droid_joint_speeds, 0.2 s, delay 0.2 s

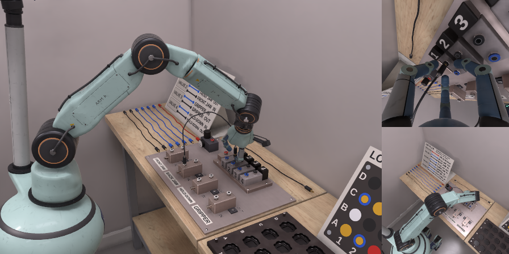R joints 27 36 85 41 58 130, 548 -146 75, 23 43 -87, -97 6 -22, 35, tips 0 -24 147, 24 14 146, -21 12 147. Torso joints 255. Camera -279 -1015 755, 53 73 -44, 81 -59 -2

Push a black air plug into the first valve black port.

[-0.22, -0.01, -0.16, -0.67, 0.01, 0.58, 0.82, 0.000, 0.006, 0.002, 0.000, 0.000, 0.000, 0.000, 0.000, 0.000, 0.000]
